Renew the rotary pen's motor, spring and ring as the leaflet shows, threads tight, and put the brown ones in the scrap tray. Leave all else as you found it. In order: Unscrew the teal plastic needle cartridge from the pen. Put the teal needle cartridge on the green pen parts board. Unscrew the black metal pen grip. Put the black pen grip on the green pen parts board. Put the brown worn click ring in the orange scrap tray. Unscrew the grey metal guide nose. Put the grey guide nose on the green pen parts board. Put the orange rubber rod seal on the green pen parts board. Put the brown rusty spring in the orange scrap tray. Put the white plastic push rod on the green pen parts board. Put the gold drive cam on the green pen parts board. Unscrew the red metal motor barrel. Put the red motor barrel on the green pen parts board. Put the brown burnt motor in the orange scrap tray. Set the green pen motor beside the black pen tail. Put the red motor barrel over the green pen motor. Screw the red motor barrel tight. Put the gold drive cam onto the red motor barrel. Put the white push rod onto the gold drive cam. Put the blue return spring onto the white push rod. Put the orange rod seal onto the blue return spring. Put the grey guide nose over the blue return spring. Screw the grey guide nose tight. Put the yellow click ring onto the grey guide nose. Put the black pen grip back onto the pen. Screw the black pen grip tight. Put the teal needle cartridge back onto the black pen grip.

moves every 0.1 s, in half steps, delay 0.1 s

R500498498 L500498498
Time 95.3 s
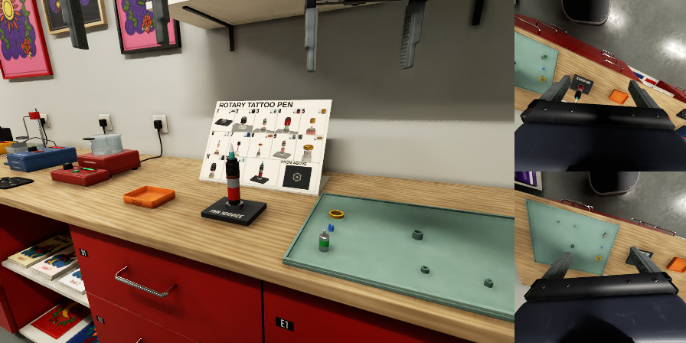C516 R533492343500600500400500509110e568439273 L453481349500600500400500509110e417435281

B500500495
B500500482
B500500464
B500500450
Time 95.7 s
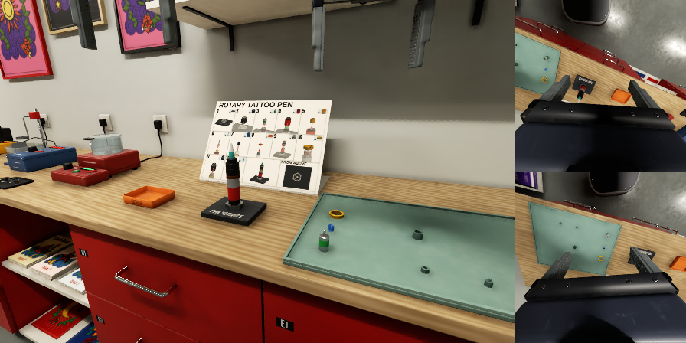C516 R538492340500600500401500514110e570439269 L458481351500600500401500514110e419435285

B500500440
B500500436
B500500435
B500500442
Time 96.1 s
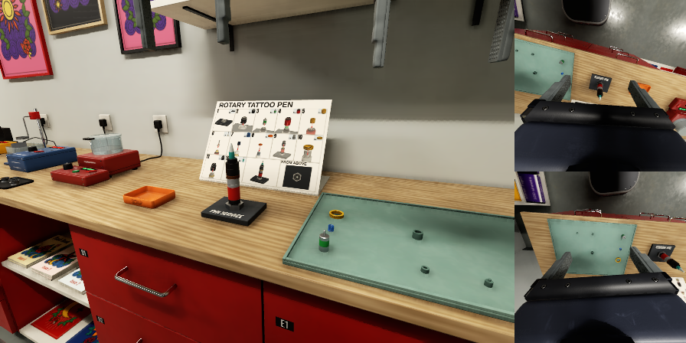C516 R556492329500600500405500532110e573439253 L479481354500600500405500532110e428435296

B500500454
B500500471
B500501487
B501506498
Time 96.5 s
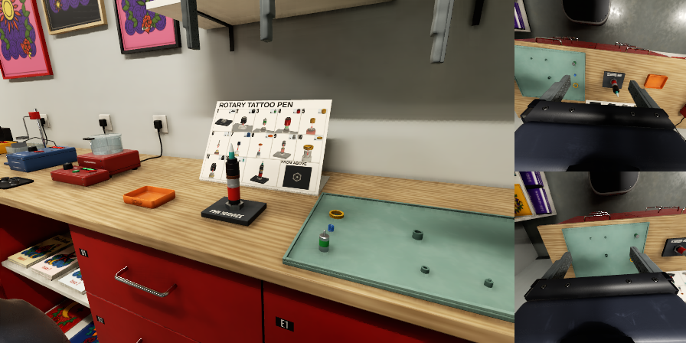C516 R564492321500600500409500541110e573439244 L490481354500600500409500541110e433435301

B502515501
B502527501
B503537501
R493498499 B504546501
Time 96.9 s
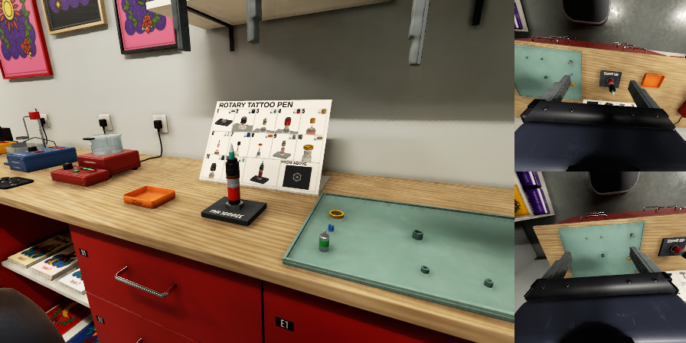C516 R554492327500600500409500541110e564440249 L481481359500600500409500541110e424435306

B506554500
B506559500
B506565501
B506568501
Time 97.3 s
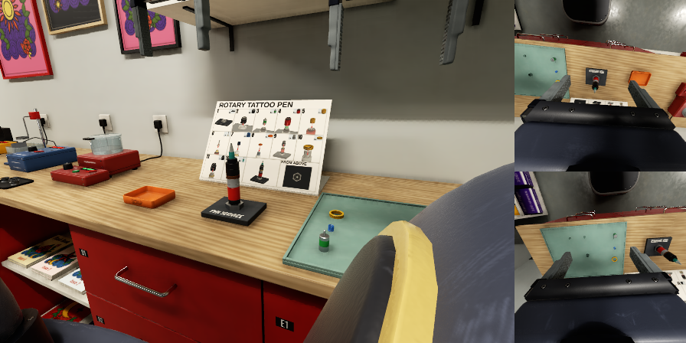C516 R533492339500600500409500541110e543439262 L459481371500600500409500541110e402435318

B507569500
B507568500
L501500497 B507567500
B506562501
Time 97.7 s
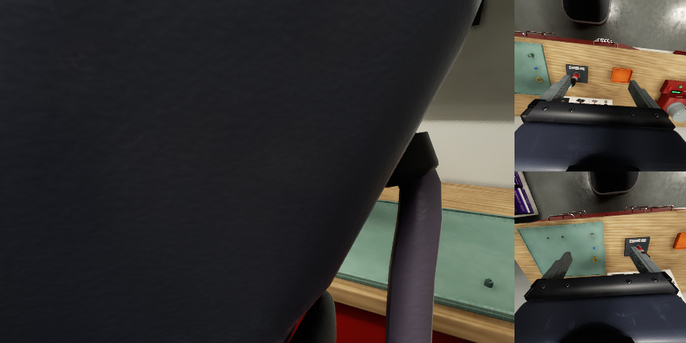C516 R507492354500600500409500541110e517439276 L433481386500600500409500541110e377435333

B505554501
B505548500
B504540500
B503530500
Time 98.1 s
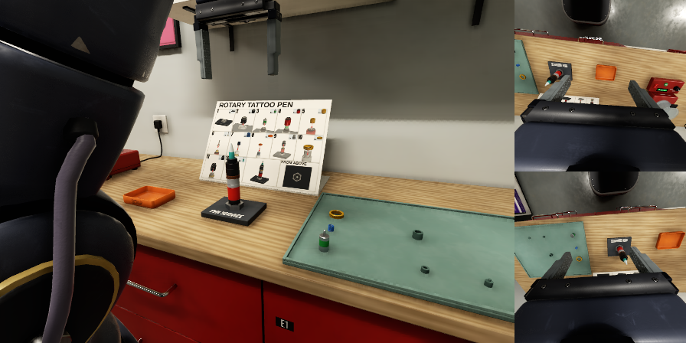C516 R488492365500600500409500541110e499439287 L414481397500600500409500541110e359435343

B502519500
B501508500
hold
hold
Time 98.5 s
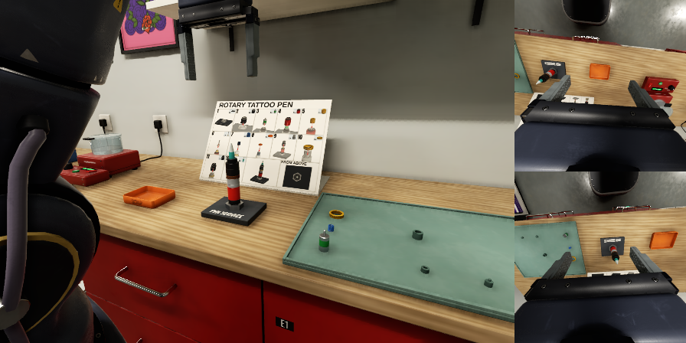C516 R484492367500600500409500541110e495439289 L410481399500600500409500541110e354435346

hold
hold
R500502515506500498500
R503508533513500495500
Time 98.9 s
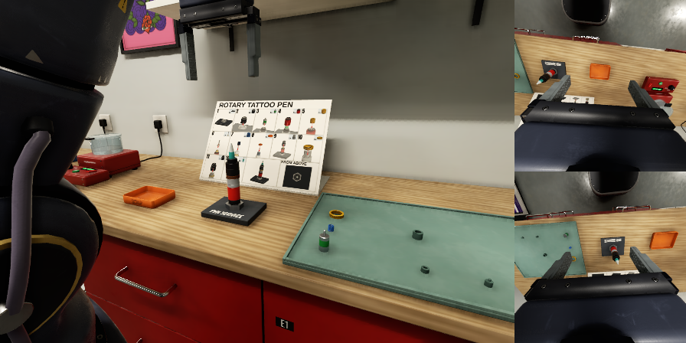C516 R485492368501600501409500541110e495440290 L410481399500600500409500541110e354435346

R506512556518500492500
R509516572524500490500
R508516577527500487500
R508516577529500486500
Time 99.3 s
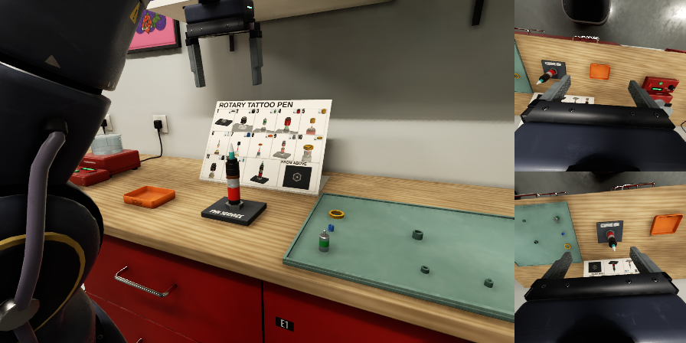C516 R487496382508598517409500541110e496441295 L411481399500600500409500541110e354435346

R506514576529500488500
R507514579528500488500
R507514579528500488500
R507516579529500488500
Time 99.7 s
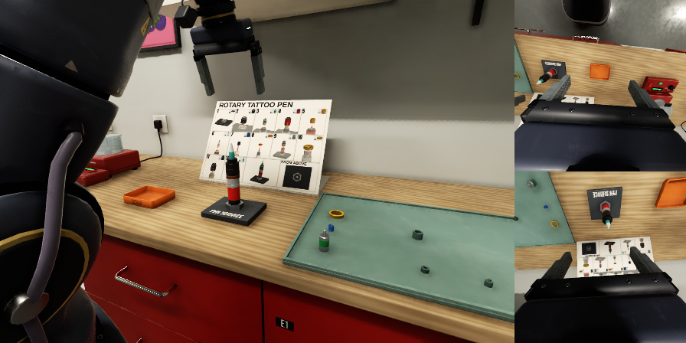C516 R488499400516592536409500541110e496443302 L411481399500600500409500541110e354435346

R510514574529500488500
R511512573528500488500e506514534
R510512574528500488500
R508510577528500488500
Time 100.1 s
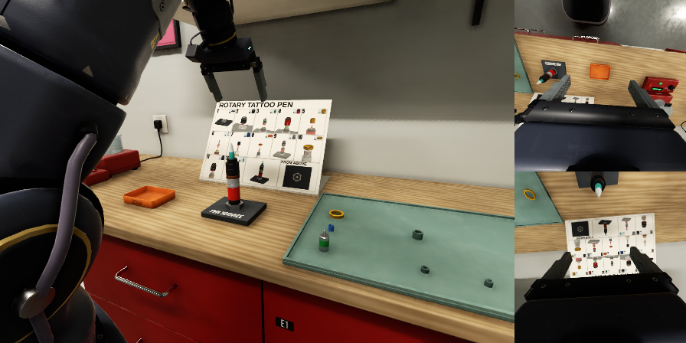C516 R490502416524581553409500541110e497445309 L411481399500600500409500541110e354435346

R507510578529500486500
R508510577529500486500
R507510562524500490500
R505506543517500493500
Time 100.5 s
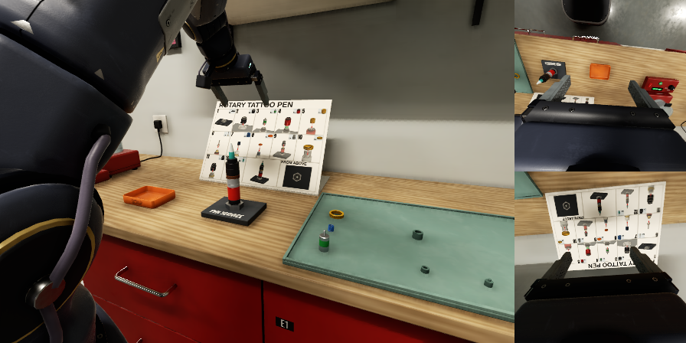C516 R492505432530568567409500541110e494448318 L410481399500600500409500541110e354435346

R502500521509500496500
hold
hold
hold
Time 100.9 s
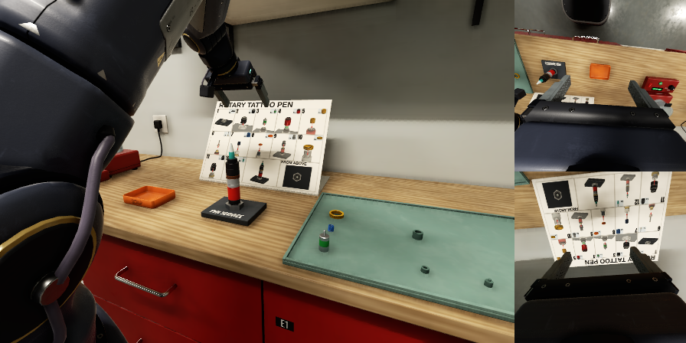C516 R492505435531565570409500541110e494449320 L410481399500600500409500541110e354435346

hold
hold
R500498496
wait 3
R499506487494500502500
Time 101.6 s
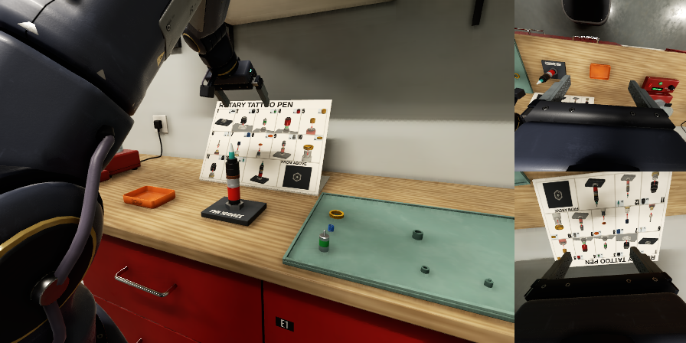C516 R492505435531565570409500541110e494449320 L411481399500600500409500541110e354435346

R497516477487500505500
R494524466480500509500
R491530458475500513500
R493534453473500513500
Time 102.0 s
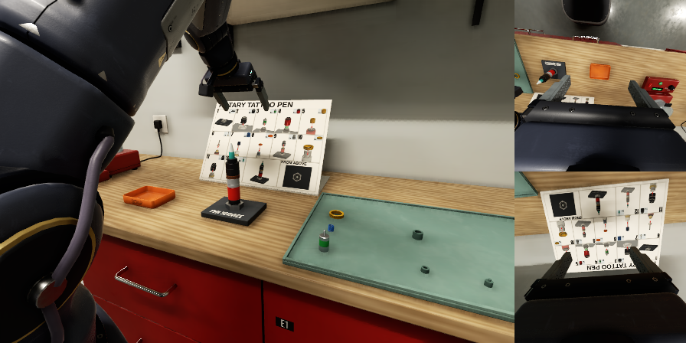C516 R492509430528573562409500541110e495449319 L411481399500600500409500541110e354435346

R494530455472500512500
R494524459476500510500
R493518468482500508500
R495510483
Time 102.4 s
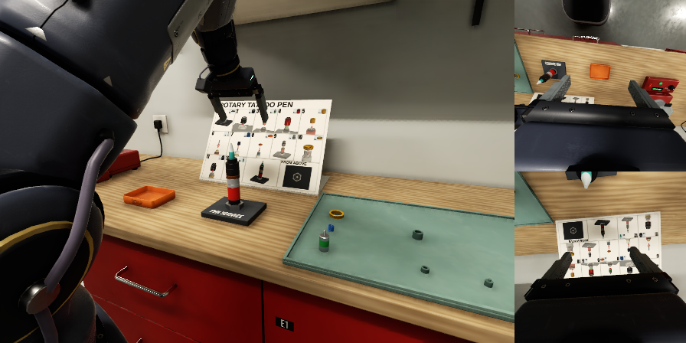C516 R490516421521585548409500541110e497450318 L411481399500600500409500541110e354435346

R498504494
hold
hold
R498500494496500502496 L505506496497496497500
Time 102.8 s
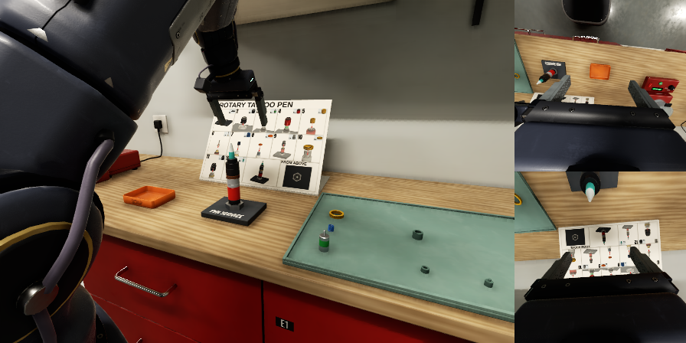C516 R490517420521587546409500541110e497450318 L411481399500600500409500541110e354435346

R495502489493500503487e509510505 L510514493492490492500
R496504484489500505500 L518522492487484486500
R495504478486500508481 L525528492484480483500
R493502477486500508500 L527530491481478482500
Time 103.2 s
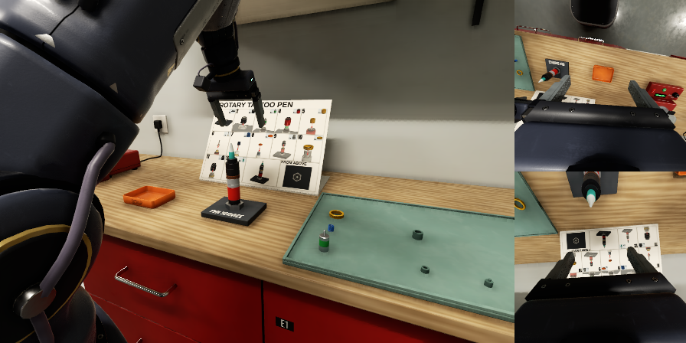C516 R489518418518590540409500541090e499452319 L414485398508599493406509532110e354435347

R494504474485500506491 L525530492481478482500
R492506475483500507500 L525530492481478482500
R492506475483500507491 L524530490481478482500
R494506474483500507500 L524528490483480481500
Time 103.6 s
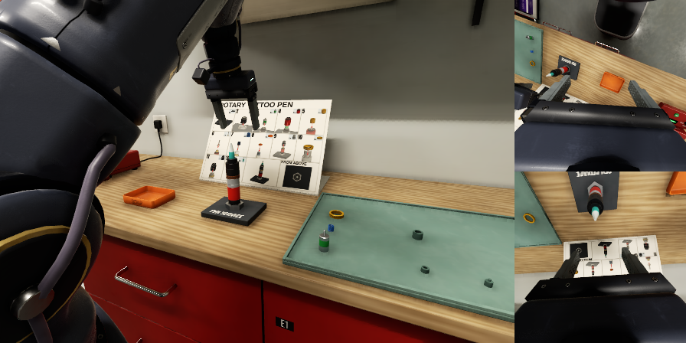C516 R488519413513595529409500541072e499453320 L419492397523596482404525514110e354436348

R494504474483500507491 L525528492483478481500
R494506474483500507500 L527528491481478482500
R494506474483500507492 L526528489481478482500
R494504474483500507500 L526528489481478482500
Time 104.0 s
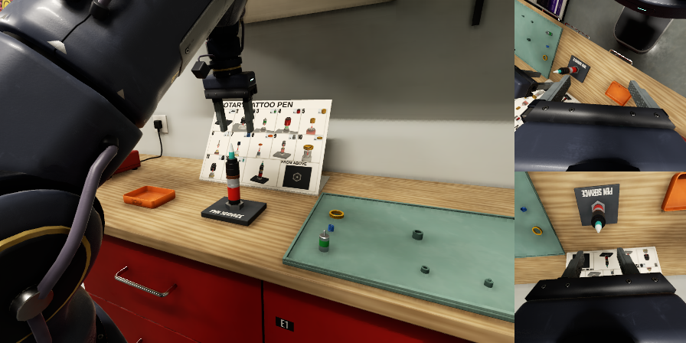C516 R486520408508598517409500541055e500454321 L425498395539589474408538494110e353436349

R491502473484500509491 L525526492481478482500
R492502475484500509500 L526526494481478482500
R494502476485500506496 L526528494483478481500
R494502481487500505500 L526528494484478483500
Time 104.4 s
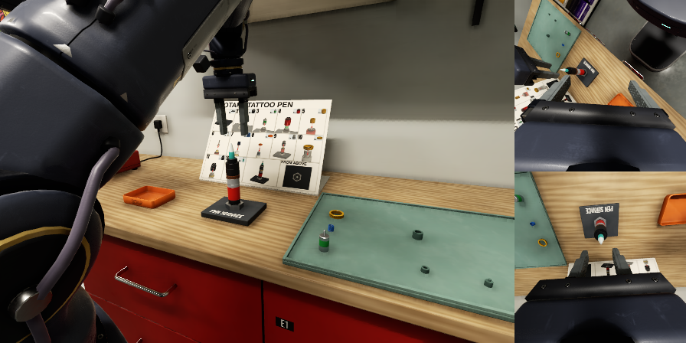C516 R485521403502600506409500541040e500455323 L431504394554579470416548474110e353437351

R496500484491500504500 L526526495481478482500
L524526496481478482500
R498500496498500501500 L524526494481478482500
L524524494483480481500
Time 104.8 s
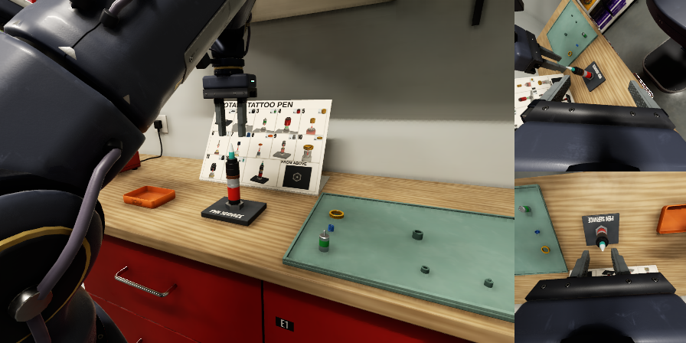C516 R484522400500600500409500541040e500456324 L436511393569566471429553454110e353438354

L526524494483478481500
L526524494482478484500
L524524496482478484500
L524524496481478482500
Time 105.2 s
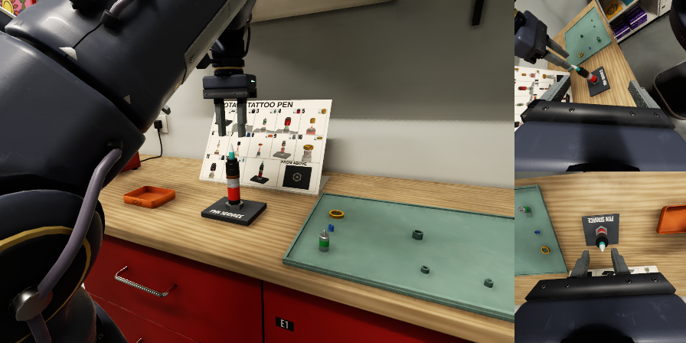C516 R484522400500600500409500541040e500456324 L442516392581553475445554437110e354440358

L523524497481478482500
L523524497483478481500
L523526497483478481500
L523528497481478482500
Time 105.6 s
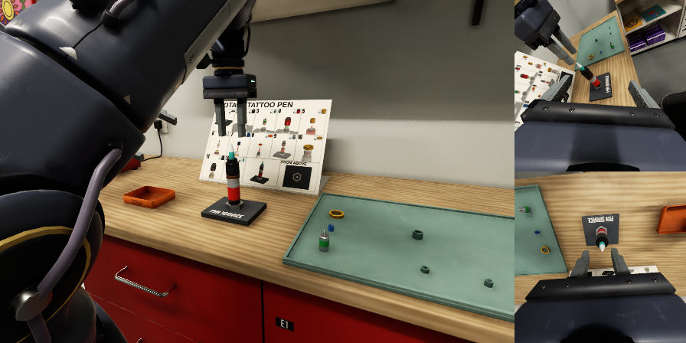C516 R484522400500600500409500541040e500456324 L447522392591538483464551422110e355443365

L523526497481478482500
L523526499481478482500
L522526500482478484500
L521526498482478484500
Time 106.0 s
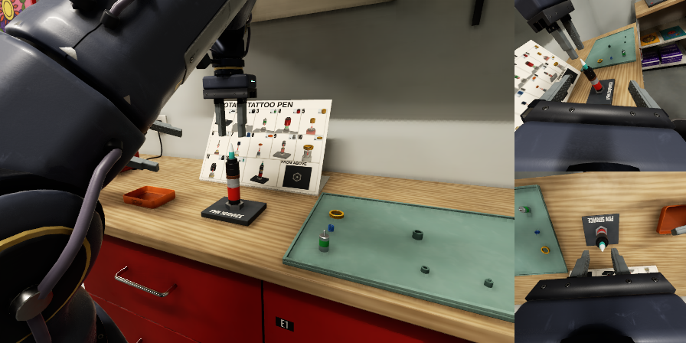C516 R484522400500600500409500541040e500456324 L452528392597524494484543411110e358450374

L521524498481478482500
L522526500481478482500
L522526500481478482500
L522526500483478481500
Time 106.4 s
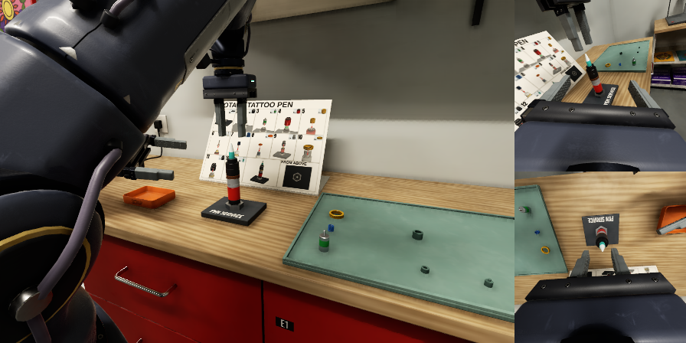C516 R484522400500600500409500541040e500456324 L457534392599511508504531405110e363459385

L522528500483478481500
L522528500481478482500
L520528500481478482500
L519528499481478482500
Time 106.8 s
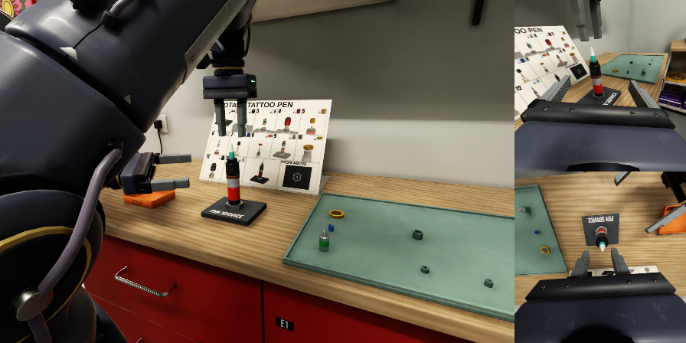C516 R484522400500600500409500541040e500456324 L462540393597500523523516404110e371473395

L518526501482478484500
L513522501486482487500
L509514501492488490500
L504506498495494493500
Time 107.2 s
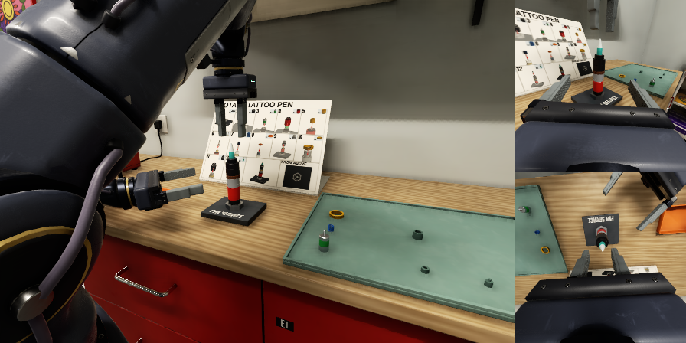C516 R484522400500600500409500541040e500456324 L465545393593493537537502407110e377486400

hold
hold
L499498498
hold
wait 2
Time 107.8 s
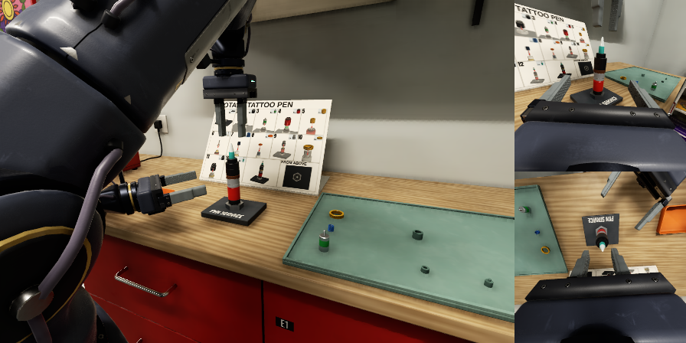C516 R484522400500600500409500541040e500456324 L465546393592491539539500408110e378487401

L498498496
hold
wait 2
R498506496500500500497
R497516497500500500493
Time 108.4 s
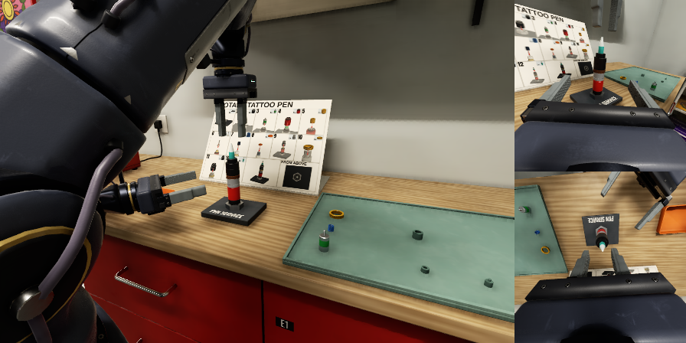C516 R484522400500600500409500541040e501456324 L465546393592491539539500408110e378487401

R497526499
R496534502500500500488
R496538502
R496536500
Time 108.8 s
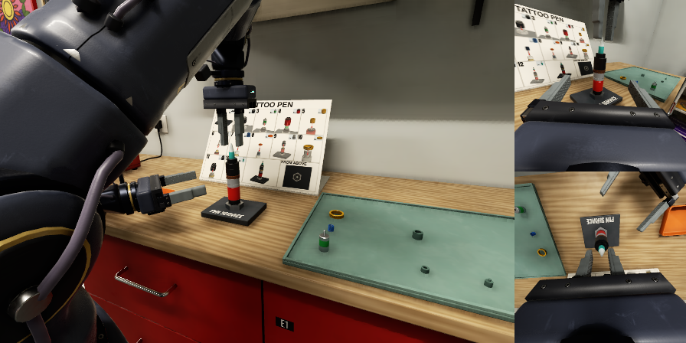C516 R484529401500600500409500541028e501458325 L465546393592491539539500408110e378487401

R497528499
R497522499 L499498498
hold
R499502498500500500503
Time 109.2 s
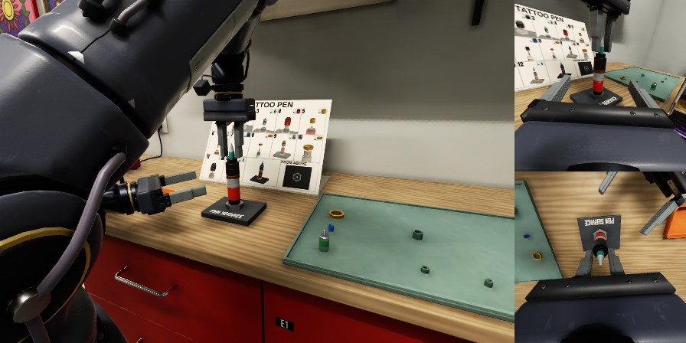C516 R483534401500600500409500541028e502459326 L465546393592491539539500408110e378487401

hold
hold
R499498498502500499495
hold
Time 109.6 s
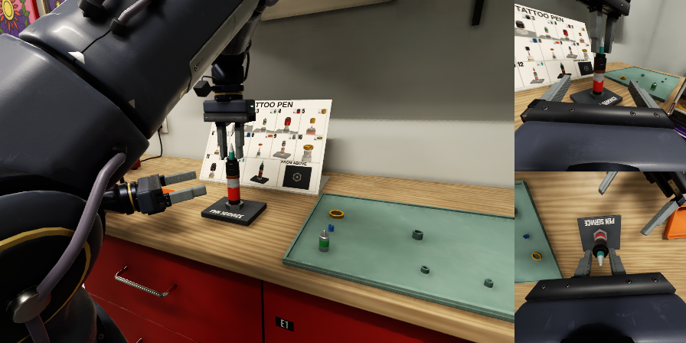C516 R483534401500600500409500541031e502459326 L465546393592491539539500408110e378487401

hold
R499498498500500500505
hold
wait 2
R501500502500500500496
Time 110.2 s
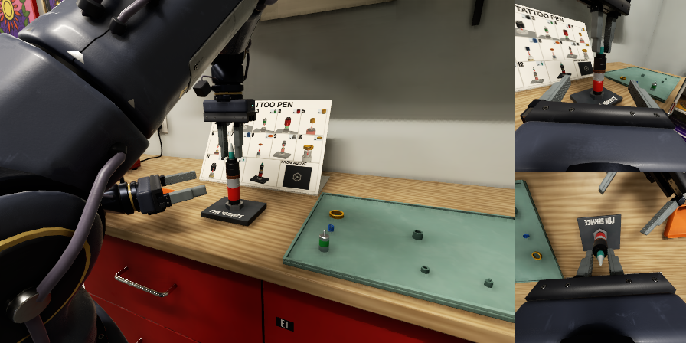C516 R483534401500600500409500541026e502459326 L465546393592491539539500408110e378487401

hold
R500500500500500500496
hold
R499498498500500500496
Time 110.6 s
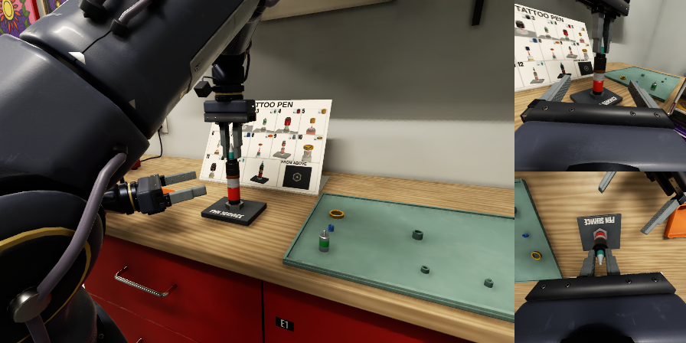C516 R484534401500600500409500541018e502459327 L465546393592491539539500408110e378487401

hold
R499498498500500500496
hold
R499498498500500500497
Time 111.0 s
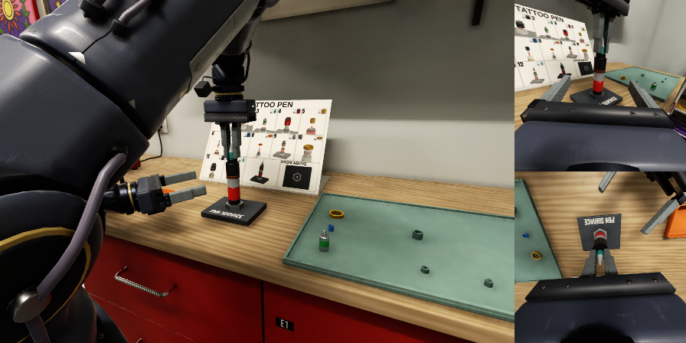C516 R484534401500600500409500541012e502459327 L465546393592491539539500408110e378487401

hold
R499498498500500500497
R499498498500500500497
R498498496500500500497
R498498496500500500497
R499498498500500500497
R499498498500500500497
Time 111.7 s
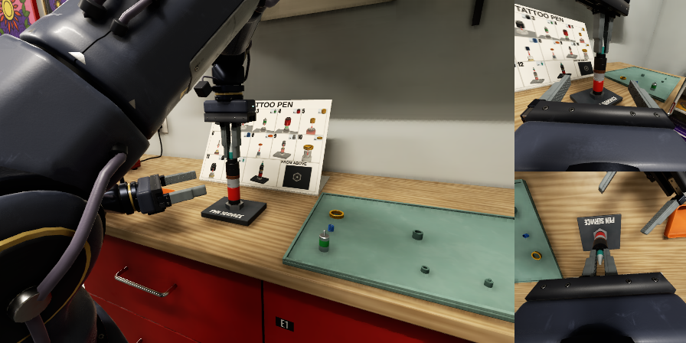C516 R484534401500600500409500541012e502459327 L465546393592491539539500408110e378487401

R499498498500500500497
R499498498500500500497
R499496498500500500497
R498494496500500500497
R498492496502500499497
R498490496502500499505e504504500
R499492498
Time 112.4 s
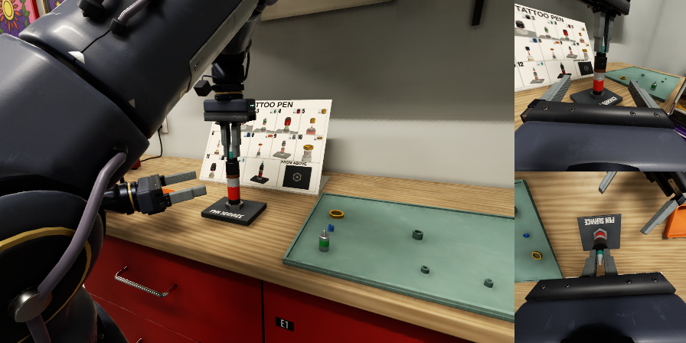C516 R483533401500600500409500541012e502459326 L465546393592491539539500408110e378487401

hold
R497496499
hold
hold
